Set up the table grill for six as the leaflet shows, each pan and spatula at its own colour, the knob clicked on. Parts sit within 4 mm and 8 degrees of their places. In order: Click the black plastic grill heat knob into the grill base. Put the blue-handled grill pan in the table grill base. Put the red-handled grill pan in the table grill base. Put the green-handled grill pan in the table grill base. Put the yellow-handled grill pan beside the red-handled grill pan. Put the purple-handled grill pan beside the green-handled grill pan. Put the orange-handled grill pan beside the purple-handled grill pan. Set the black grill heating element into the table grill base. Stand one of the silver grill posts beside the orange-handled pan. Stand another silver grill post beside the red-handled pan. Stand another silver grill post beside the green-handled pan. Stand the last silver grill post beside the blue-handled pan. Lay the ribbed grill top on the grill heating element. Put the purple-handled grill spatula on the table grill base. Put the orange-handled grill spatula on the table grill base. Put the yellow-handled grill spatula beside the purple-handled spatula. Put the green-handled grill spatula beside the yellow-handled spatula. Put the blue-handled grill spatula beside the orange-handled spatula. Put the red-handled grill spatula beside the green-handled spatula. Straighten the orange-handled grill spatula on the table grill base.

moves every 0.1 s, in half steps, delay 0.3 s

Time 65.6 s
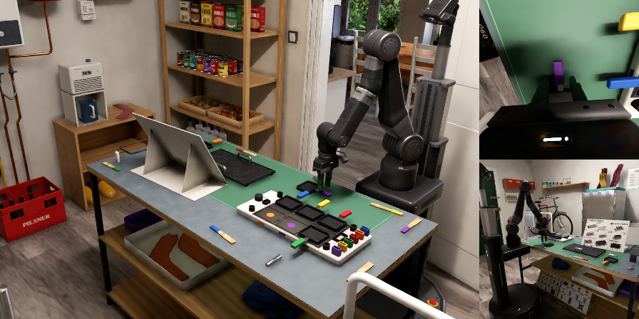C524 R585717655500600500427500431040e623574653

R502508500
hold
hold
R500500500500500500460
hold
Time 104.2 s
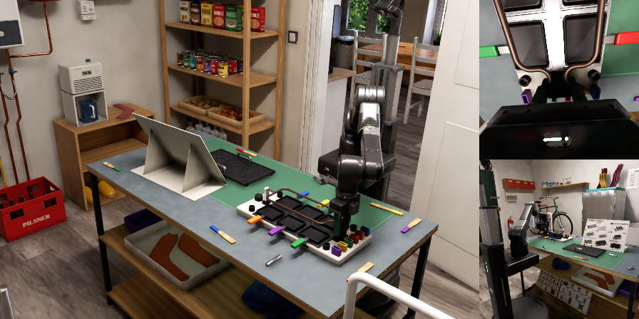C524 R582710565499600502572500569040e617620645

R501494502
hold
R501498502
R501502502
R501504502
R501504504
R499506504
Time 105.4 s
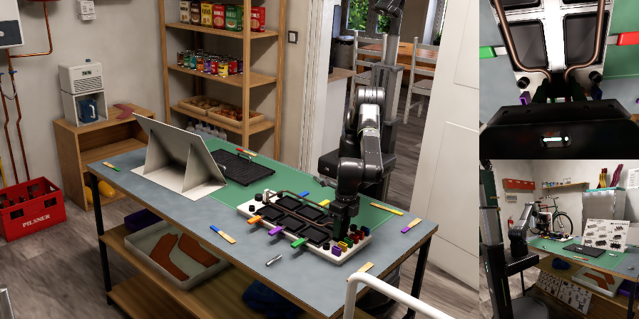C524 R582712565499600502572500569040e616621644

hold
hold
R501500504500502500514
R501500504500502500513
hold
hold
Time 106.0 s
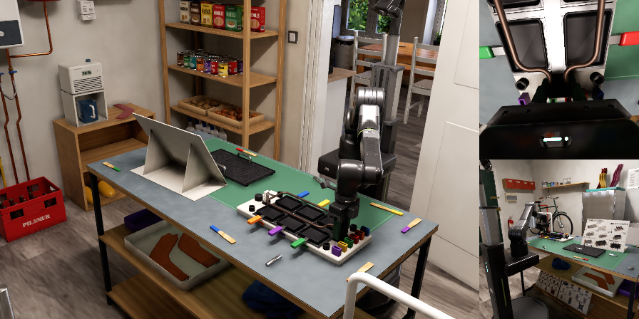C524 R582714565499600502572500569040e616621644

hold
R499500502
R499490502
R499472502
R499456504
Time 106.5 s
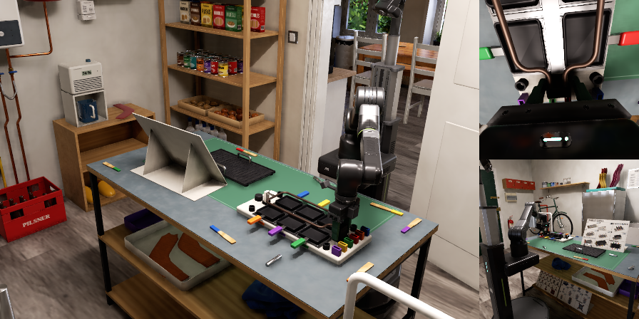C524 R582714565499600502573500569053e616621644

R498450506
R492452514
R483460535498504501500
R467470562498508501500
R452476587497510503500
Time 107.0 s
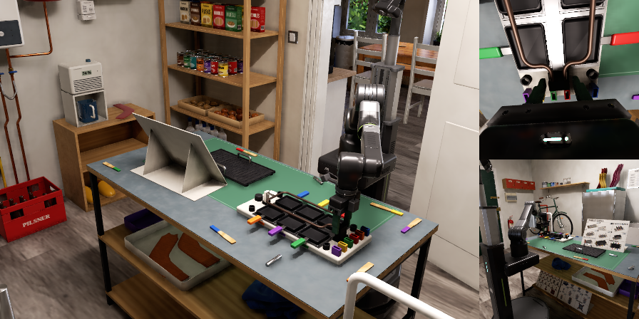C524 R582706565499600502573500568053e617618646

R442484603497514505481
R441488609497516505500
R440490610497516505500
R441490615496516507500
R441492615494518507500
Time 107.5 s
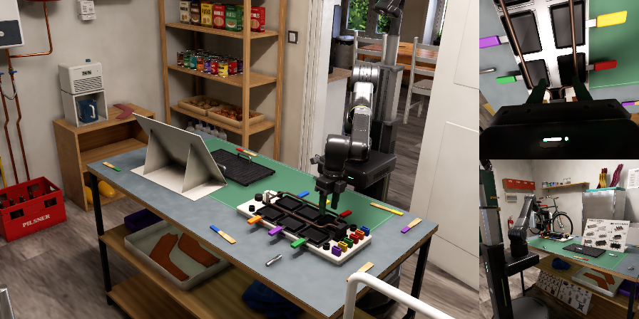C524 R572699583496600499578504562053e613602659

R443494609494520507500
R441496607494522507500
R444496605494522509500
R445498608492522508500
R441500607492522508500
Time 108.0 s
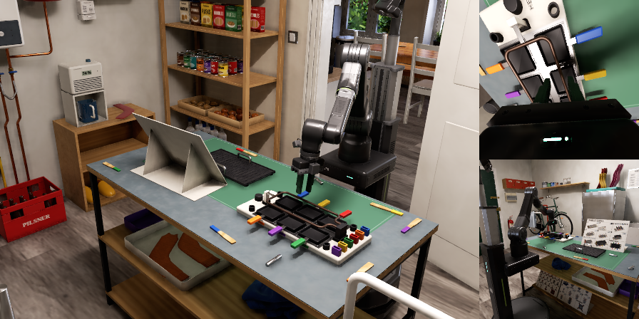C524 R555697613490599495587511548034e608587677

R437502607492522508500
R439502608490524506500
R443502609490524506500
R443504609490524508500
R441504608488526507500
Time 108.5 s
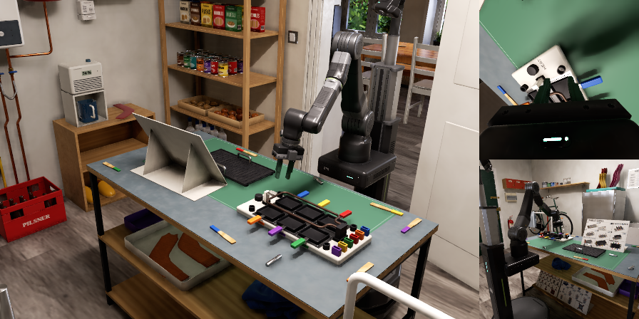C524 R539698642482598490594520527034e603580693

R441502608488526507500
R441500607488524507500
R441500607488524507500
R441502608486526507500
R441504608486526505500
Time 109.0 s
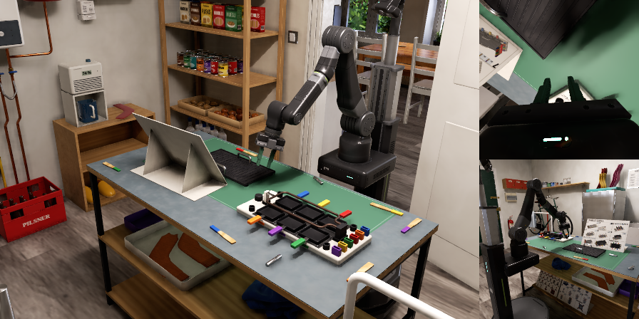C524 R522699672473595485596527502034e597576707

R441502608486524505500
R439502606484524506500
R441502607484524504500
R441502608484524504500
R441502608484524504500
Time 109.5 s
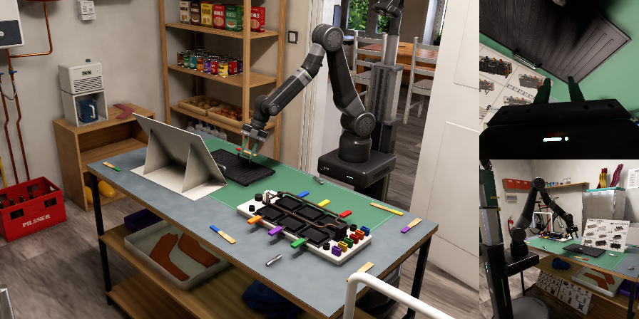C524 R506700702465591479592530476034e589577720

R439504608484522504500
R439506606484522504500
R439506606483520502500
R441504607483520502500
R443506607483520502500
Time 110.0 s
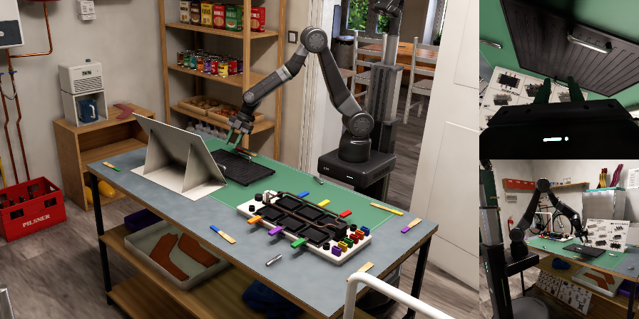C524 R489701731456586474583528451034e577582735

R445510606484518504500
R444512603484518504500
R444512603483518502500
R444512605485516500500
R443512609485514502500
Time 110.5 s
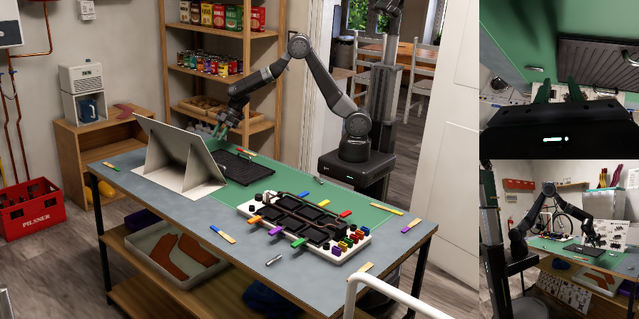C524 R472703761449580469572520433034e566592752

R443514609485514502500
R444516610487514501500
R447516608489514501500
R450518603489512501500
R456518590489508501500
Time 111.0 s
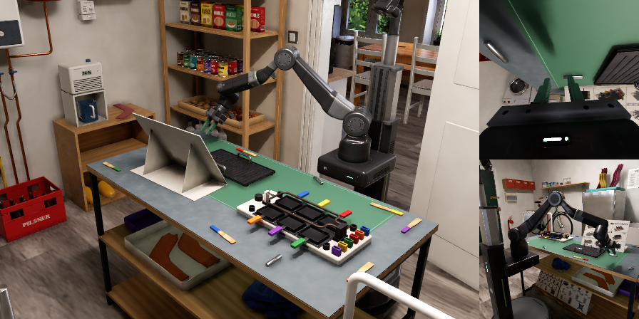C524 R456707791444575465561509421034e555609771

R462516573493506502500
R472512551495506503500
R482508528
R493502513
hold
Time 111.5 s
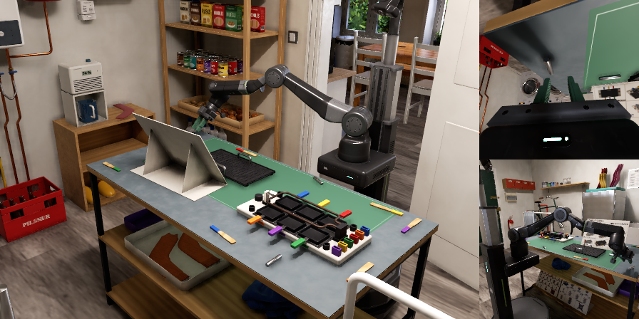C524 R442713817441572463553501415034e547635786

hold
hold
hold
hold
R503498497
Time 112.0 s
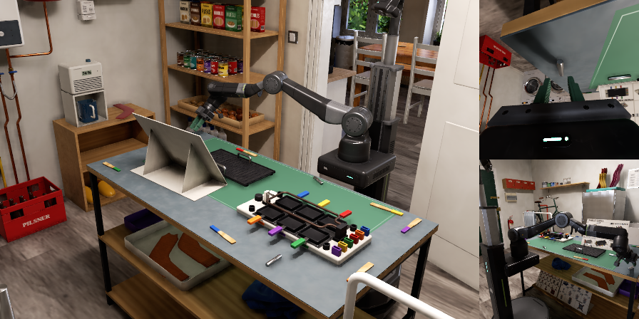C524 R440714821440571463552500415034e546641788

R502498494
R502498494
hold
hold
R499514502500498500500
R496530501500494500500
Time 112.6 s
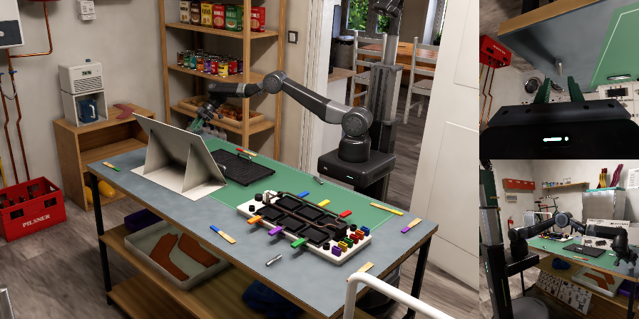C524 R440714820439571463552500415034e546640788

R496534501
R500524500
R502516501500500500500
R502512501
hold
hold
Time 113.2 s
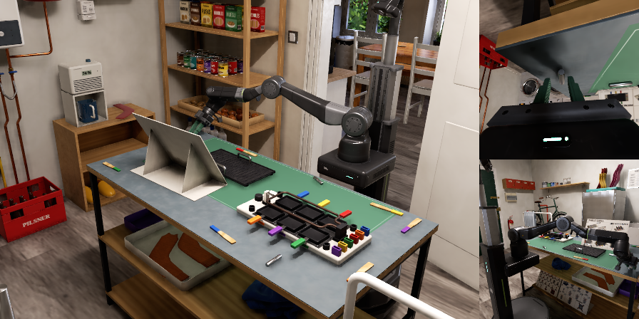C524 R439721821441571462554500416034e544647789

R502498499500500500466
hold
hold
hold
hold
hold
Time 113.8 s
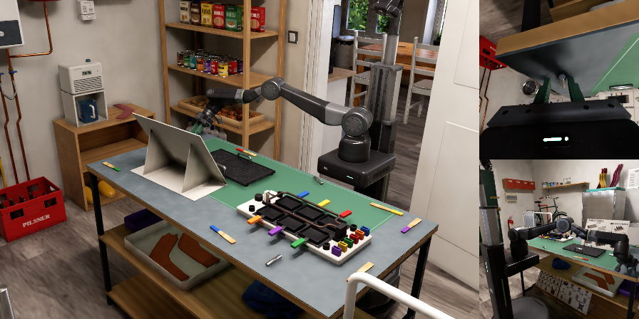C524 R439722821441571462554500416034e544649789

hold
hold
hold
R503480497
R504460493502498501500
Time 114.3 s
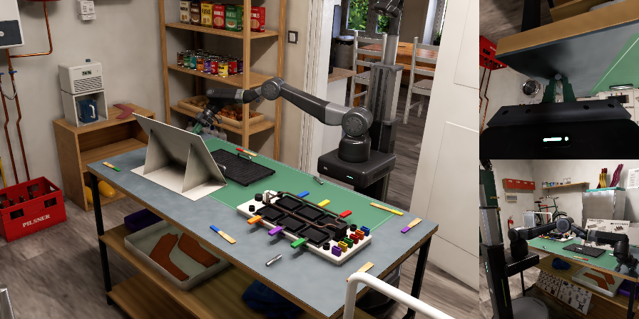C524 R439722821441571462554500416012e544649789

R509440475505496503500
R517434453511492505500
R526432426515490506500
R533440405518486509500
R538448394522484510500
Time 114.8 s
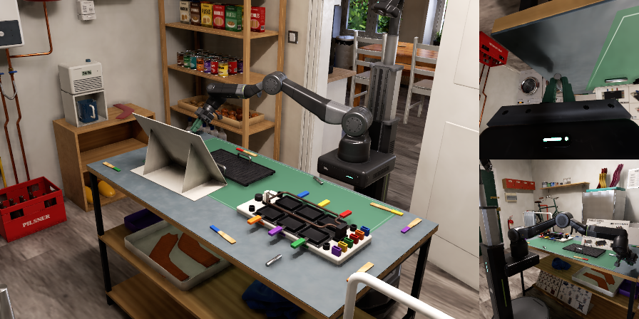C524 R440713817440571462556503417012e545641787

R540456393525482509500
R540460393525480509500
R540460393527480509500
R543462391529478510500
R543466389530478510500
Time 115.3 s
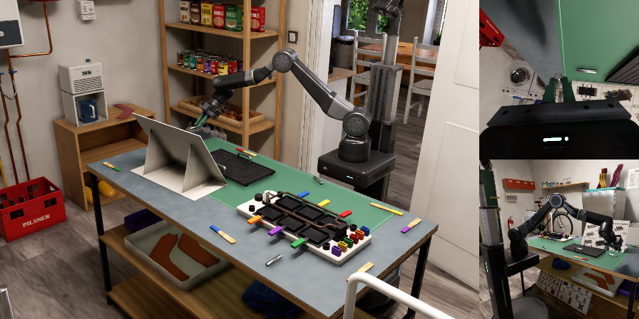C524 R449699791439573468566524429012e554610770

R541470391532476511500
R540472393532476511500
R539474392533476509500
R537476392535474509500
R538478388535474509500
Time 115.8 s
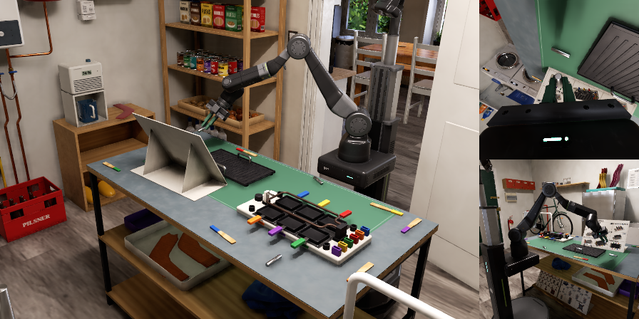C524 R460690761437574477575549455012e566591751

R542478387535474507500
R541478391535474507500
R538480396535474507500
R537482398535474507500
R535484398533474507500
